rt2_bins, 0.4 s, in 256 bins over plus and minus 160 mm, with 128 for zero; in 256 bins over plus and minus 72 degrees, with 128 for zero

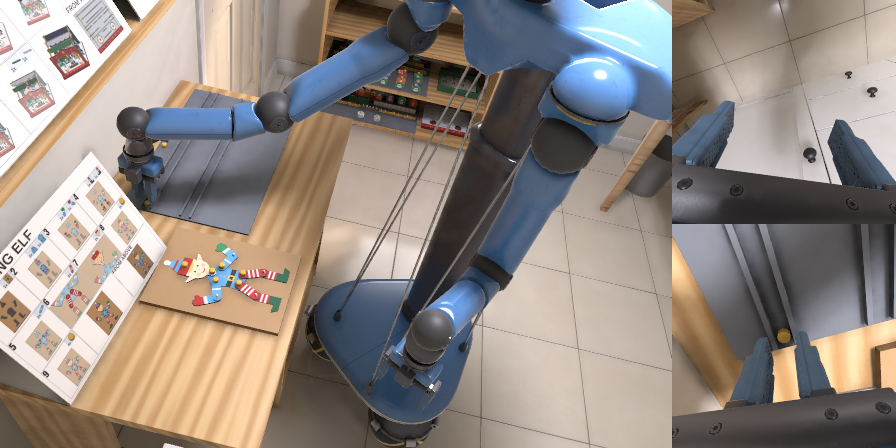R 643 -451 47, 0 1 -100, -60 80 1, 25. L 407 303 28, 3 1 -100, -26 97 0, 94. Base. Camera 964 578 1120, -47 -49 -74, -80 58 13

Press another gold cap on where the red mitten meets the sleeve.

0 128 128 126 128 128 128 188 128 128 128 128 128 128 0 128 128 128
